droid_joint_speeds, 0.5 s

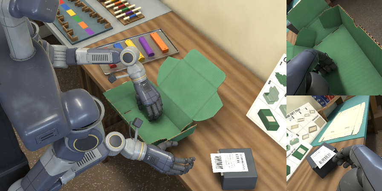R joints 18 -37 -26 124 103 45 -37, 389 -251 109, 90 4 -43, 4 -100 0, 71, tips 16 4 124, 21 90 126, 4 90 125, -13 91 122, -28 92 108. L joints 40 45 -80 88 72 -70 -50, 431 39 17, 1 0 -100, -4 100 0, 57, tips 15 -10 125, 20 -81 125, 4 -84 125, -12 -85 122, -27 -87 109. Torso joints 595. Base. Camera -173 -942 1259, 37 61 -70, 84 -55 -3

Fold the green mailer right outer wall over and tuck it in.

[0.13, 0.27, -0.50, 0.07, 0.23, 0.58, -0.48, 0.25, 0.000, 0.000, 0.002, 0.000, 0.000, 0.000, 0.000, 0.000, 0.000, 0.000, 0.000, 0.000, 0.000, 0.000, 0.000, 0.00, 0.00, 0.00, 0.00, 0.00, 0.00, 0.00, 0.39, 0.000, 0.000, 0.000, 0.000, 0.000, 0.000, 0.000, 0.000, 0.000, 0.000, 0.000, 0.000, 0.000, 0.000, 0.000, 0.000, 0.000, 0.000, 0.000]
